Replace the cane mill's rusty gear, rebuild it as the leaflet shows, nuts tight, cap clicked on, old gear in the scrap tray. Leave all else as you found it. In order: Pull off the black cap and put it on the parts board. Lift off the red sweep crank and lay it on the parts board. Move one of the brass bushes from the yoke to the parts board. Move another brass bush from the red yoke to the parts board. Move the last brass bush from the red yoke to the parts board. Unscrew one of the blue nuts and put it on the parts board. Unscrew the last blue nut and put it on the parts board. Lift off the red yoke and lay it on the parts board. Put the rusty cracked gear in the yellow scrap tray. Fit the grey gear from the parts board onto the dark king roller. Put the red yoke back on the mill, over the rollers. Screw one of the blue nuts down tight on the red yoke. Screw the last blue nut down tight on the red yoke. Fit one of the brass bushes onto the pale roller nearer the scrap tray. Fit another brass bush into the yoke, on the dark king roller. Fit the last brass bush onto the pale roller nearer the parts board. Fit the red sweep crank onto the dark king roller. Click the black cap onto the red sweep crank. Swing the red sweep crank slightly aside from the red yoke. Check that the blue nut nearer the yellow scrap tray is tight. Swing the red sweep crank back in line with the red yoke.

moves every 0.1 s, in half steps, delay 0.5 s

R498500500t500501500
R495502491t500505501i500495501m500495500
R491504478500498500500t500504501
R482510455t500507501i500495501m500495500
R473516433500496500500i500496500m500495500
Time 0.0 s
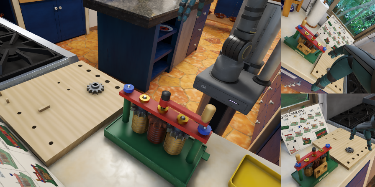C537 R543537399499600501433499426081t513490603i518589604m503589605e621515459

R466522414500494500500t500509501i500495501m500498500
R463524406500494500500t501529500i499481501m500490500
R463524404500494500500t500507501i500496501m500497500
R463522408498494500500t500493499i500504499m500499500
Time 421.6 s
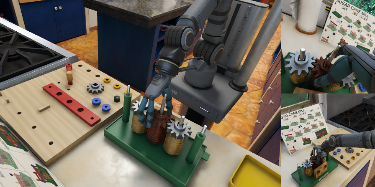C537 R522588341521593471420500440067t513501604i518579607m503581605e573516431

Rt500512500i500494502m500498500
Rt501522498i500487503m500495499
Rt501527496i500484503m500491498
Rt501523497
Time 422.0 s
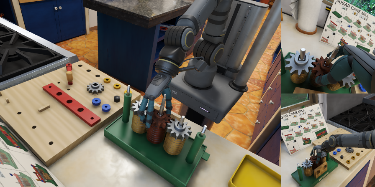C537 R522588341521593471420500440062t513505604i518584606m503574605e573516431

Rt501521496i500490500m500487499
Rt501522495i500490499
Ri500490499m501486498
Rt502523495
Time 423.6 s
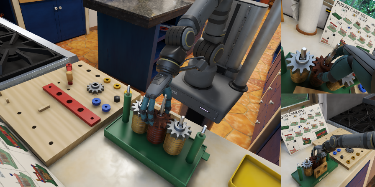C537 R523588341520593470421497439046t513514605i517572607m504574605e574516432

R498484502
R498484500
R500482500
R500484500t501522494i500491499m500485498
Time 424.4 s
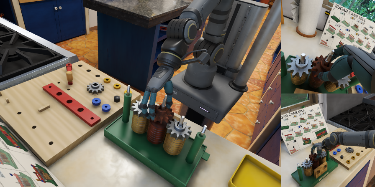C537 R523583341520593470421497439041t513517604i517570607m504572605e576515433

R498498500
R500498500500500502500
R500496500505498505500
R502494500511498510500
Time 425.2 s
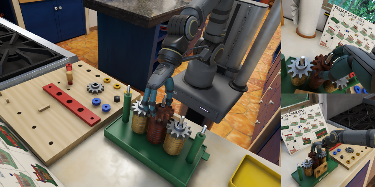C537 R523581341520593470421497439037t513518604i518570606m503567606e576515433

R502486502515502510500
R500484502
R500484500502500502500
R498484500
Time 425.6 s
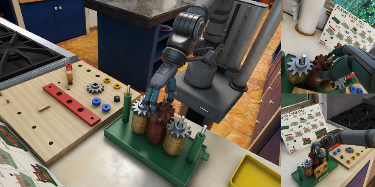C537 R523580342513597478421496439037t513518604i518569606m503567606e577515433

R500484500t502526492m500485496
R500484502
R500484502
R498484500
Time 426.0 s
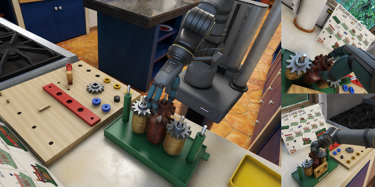C537 R524578342506599487421496439037t513518604i518569605m503567606e577515433

R498484500
R498484500
R498484502
R498484502
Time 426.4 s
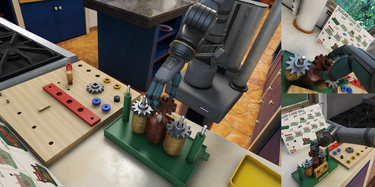C537 R524576342505599487421496438037t513518605i518569605m503567606e578515433

R498484502
R498484500
R498484500
R498484500
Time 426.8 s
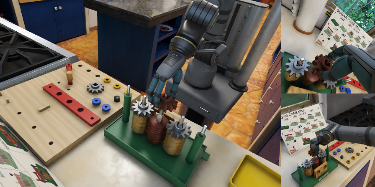C537 R524573342505599487421496438037t513518605i518569605m503567606e578515434

R500486502
R500484502
R498484500
R498482500
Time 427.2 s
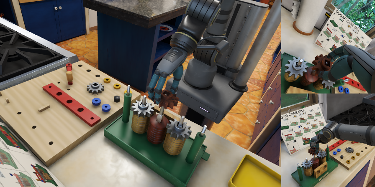C537 R524571342505599487421496438037t513518605i518569605m503567606e578515434

R498484500
R500484502
R498484500
R498484500
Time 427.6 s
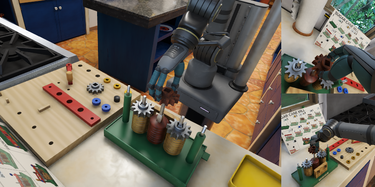C537 R524569342505599487421496438037t513518605i518569605m503567606e579515434

R498484500
R498486502
R498488502
hold
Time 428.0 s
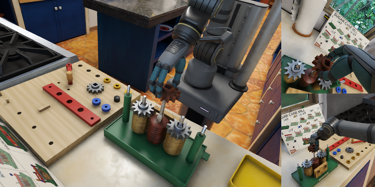C537 R524566342505599487421496438037t513518605i518569605m503567606e579515434

hold
hold
R504496499
R508494497
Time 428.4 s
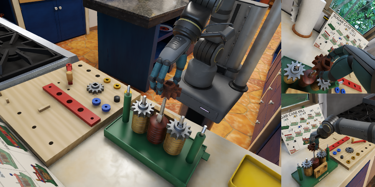C537 R524563342505599487421496438037t513518605i518569605m503567606e579515434

R519492495500498500500
R527490492500496500500
R540488488500490500500
R551486483500484500500
R564492477500476500500t501526491i500488499m501484495
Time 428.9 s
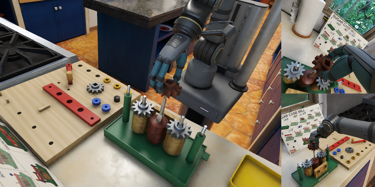C537 R524563342505599487421496438037t513518605i518569605m503567606e579515434

R573498470500472500500
R582504463500468500500
R589506460500466498500
R591508459500466498500
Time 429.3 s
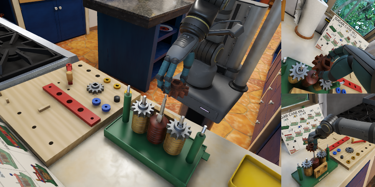C537 R528561341506599487423496436037t513518605i518569605m503567606e580515435

R591508459500464498500
R591508457498464500500
R591508457498464500500
R591510459498466500500
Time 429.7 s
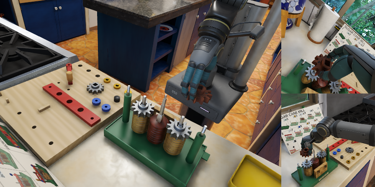C537 R541561336507599488434496425037t513518604i518569606m504567606e581515436

R591514461500466500500
R591520461500466500500
R586528462500466498500
R578542465500466498500
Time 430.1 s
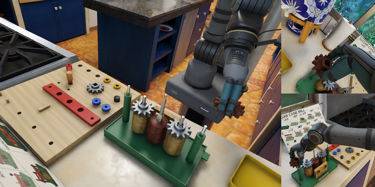C537 R557563329510599490452496413037t513518604i518569606m504567606e581515433

R569556468500470498500
R556572474498480500500
R544584478
R528592486
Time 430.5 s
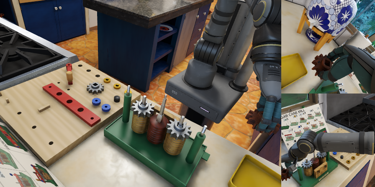C537 R574565321512599492471496404037t513518604i518569606m504567606e579516429

R515596492
R507594497
R500588500
R498576500
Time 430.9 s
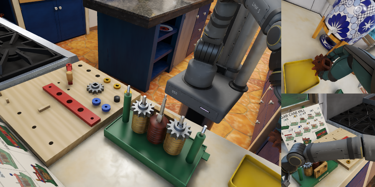C537 R587575315513599495489496401037t513518604i518569606m504567606e576518421

R498566502
R498554502
R498544502
R498528502
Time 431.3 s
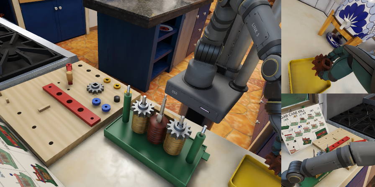C537 R591592313513599495490496401037t513518604i518569606m504567606e575520415

R498518502
hold
hold
hold
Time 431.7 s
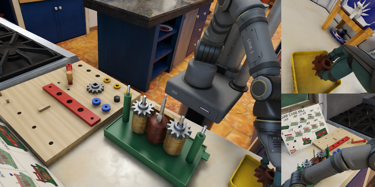C537 R591605313513599495490496401037t513518604i518569606m504567606e575522410

hold
hold
R498498502
R498502502
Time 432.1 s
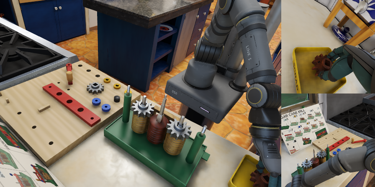C537 R591610313513599494490496401037t513518604i518569606m504567606e576524408

R498506502
R498508500
R500508500
R500506500
R500506502
R498506502
R497508504
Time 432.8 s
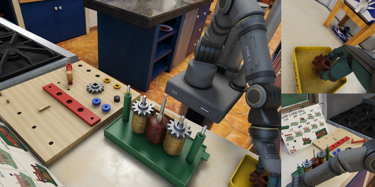C537 R591610313513599494490496401037t513518604i518569606m504567606e576524408

R498508502
R498506502
R498506500
R498506502
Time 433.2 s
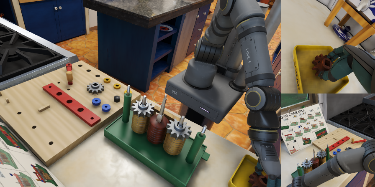C537 R592612313513599494490496401037t513518604i518569606m504567606e576524407

R498508502
R498496502
hold
hold
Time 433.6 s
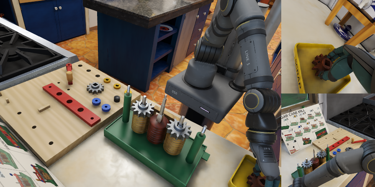C537 R591614313513599494490496401037t513518604i518569606m504567606e576525406

hold
hold
hold
R500500500t501516496i500493499m500490497
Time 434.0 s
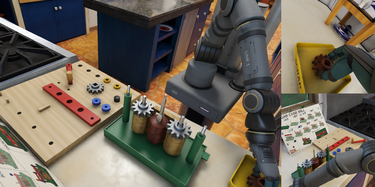C537 R591614313513599494490495401037t513519604i518569606m504567606e576525406

Rt500503500i500499500m500498500
Rt500499500i500501500m500501500
R498498502t500499500i500502500m500502500
Rt500499500i500502500m500502500
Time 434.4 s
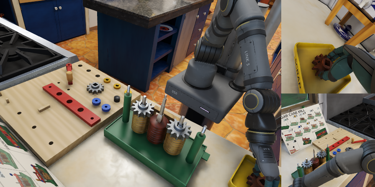C537 R591614313513599494490496401037t513518604i518569606m504567606e576525406

Rt500498500i500503500m500503500
Rt500489500i500508500m500507500
Rt500481499i500515499m500514499
Rt500480499i499520496m500521498
Rt500486500i500511498m500516499
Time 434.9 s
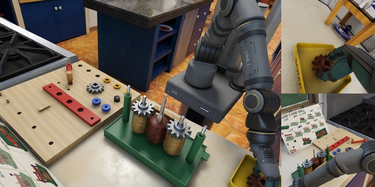C537 R592614313513599494490496401041t513516605i518571606m503568606e576525406

Rt500494500i500502500m500504500
Ri500496502m500496501
Ri500495502
Ri500496501
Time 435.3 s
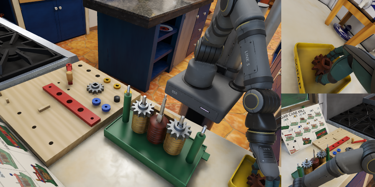C537 R591614313513599494490496401065t513503605i518582605m503579605e576525406

hold
hold
hold
hold
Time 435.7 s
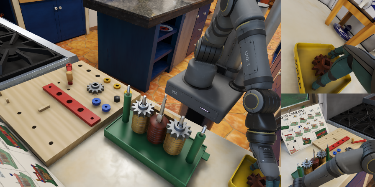C537 R591614313513599494490496401081t513493604i518589604m503587605e576525406

R498488502
R498474502
R498456500
R498446500
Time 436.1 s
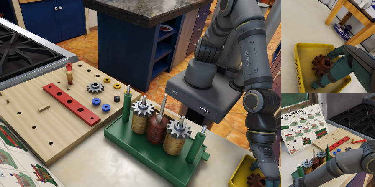C537 R591614313513599494490496401078t513494605i518585605m503585606e576525406

R498438500
R498436502
R498444502
R500456502
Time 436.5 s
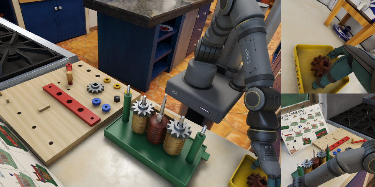C537 R591611313513599494490496401078t513494604i518585605m503585606e576524407

hold
R498488500
hold
hold
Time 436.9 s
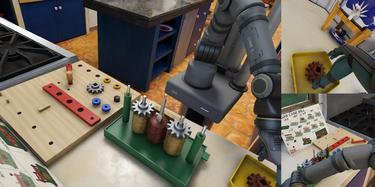C537 R591601313513599494490495401078t513494604i518585605m503585606e575522411

hold
R498496502t500503500i500497500m500498500
R498490502t500509500i500491500m500492500
R500480502t500512500i500488500m500489500
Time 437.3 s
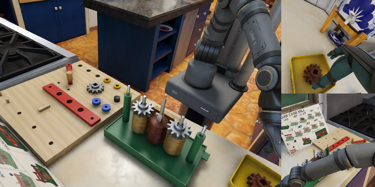C537 R591597313513599494490496401078t513494604i518585605m503585606e575521413

R500472500t499511500i500489500m500489500
R500462500t499502500i500499500m500499500
R498452500t500511500i500494500m500496500
R496440501t500504500i500497500m500496500
R496430501t500506500i500496500m500497500
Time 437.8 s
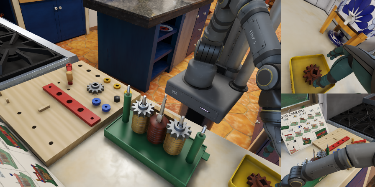C537 R591596313513599494490496401067t513500605i518578606m503580606e575521414

R496418501502502500500t501515498i500490499m500493499
R493410503502504500500t500501500i500498500m500499500
R482402514502508500500t500496500i500502500m500499500
R466402525502512502500
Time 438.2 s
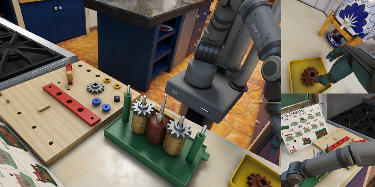C537 R592589313513599494490496401050t513509605i518571606m503573606e576520416

R441414544502516502500
R423434559503518505500
R407460571504518503500
R400480576504518503500t500499500
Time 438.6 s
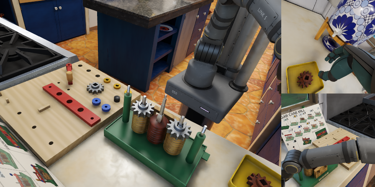C537 R591575314513599495488496401037t513517604i518564605m503568605e577518419

R396494578504518503500
R395498580503518505500
R397500580503518505500
R397500580503518505500
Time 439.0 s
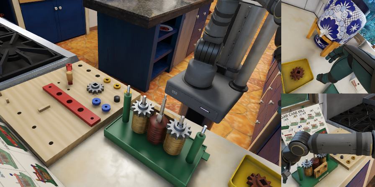C537 R581560321511599495479497402045t513511605i518569605m503569605e579516427

R398500578504518503500
R396500578504518503500
R394502576503518505500
R394504574503518505500
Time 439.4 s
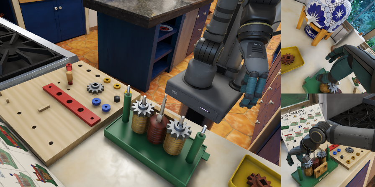C537 R563559335508600495468498405046t513510605i518569605m503569605e584515437

R393506571503518505500
R393508569504518503500
R391510567504518503500
R391512567503518505500
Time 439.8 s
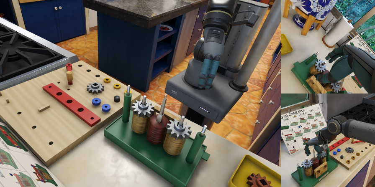C537 R545559349506600496458499409046t513510605i518569605m503569605e587515444

R390512565503518505500
R390514565503518505500
R388514563503518505500
R388516563503518505500
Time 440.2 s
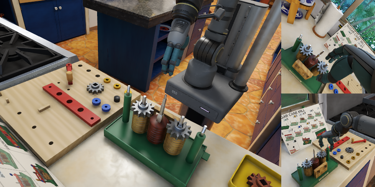C537 R526560362504600497449499414046t513510605i518569605m503569605e587515445

R388516563503518505500
R388518563502516502500
R392528561502514502500
R398542560502510502500
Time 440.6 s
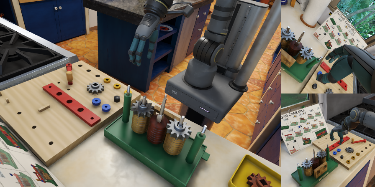C537 R507563373501600498440499420046t513510605i518569605m503569605e583515442

R414564550
R429584540
R452594525
R472594514
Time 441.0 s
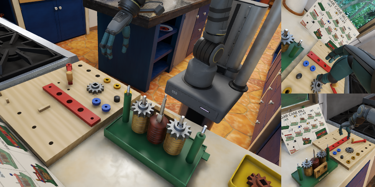C537 R487565384500600500432500427046t513510605i518569605m503569605e575515437

R489588506
R498580502
R500568502
R500558500
